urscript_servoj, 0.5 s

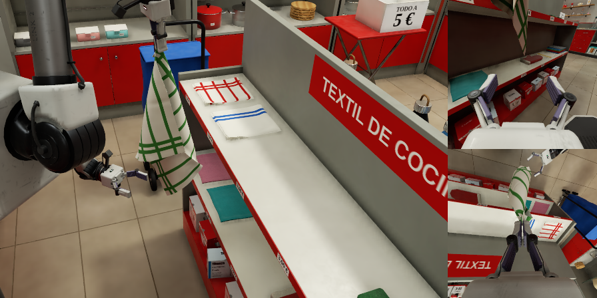R joints 168 -13 106 16 -54 26, 504 -175 1266, 14 0 -99, 50 87 7, 2. L joints 55 -7 34 94 -84 20, 499 -52 734, 0 -100 0, -100 0 0, 90. Torso joints 741. Camera -372 -755 1686, 74 33 -59, 43 -90 3
servoj([2.9268, -0.2350, 1.8525, 0.2706, -0.9343, 0.4469]) # right
rq_move(251) # right
servoj([0.9631, -0.1276, 0.5980, 1.6408, -1.4668, 0.3561]) # left
rq_move(16) # left
set_torso([0.741])

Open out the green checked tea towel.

servoj([2.9270, -0.2350, 1.8523, 0.2704, -0.9346, 0.4460]) # right
rq_move(253) # right
